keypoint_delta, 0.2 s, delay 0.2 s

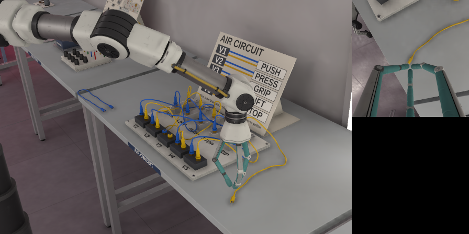R 110 846 1118, -5 99 -13, 94 0 -34, 6, tips 0 -11 198, 7 4 198, -8 4 198. Base. Camera 902, -3 48 88, 100 7 0

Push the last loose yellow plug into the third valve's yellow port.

R500547506491500502510500496t500496501i505503502m495503502 B500500500
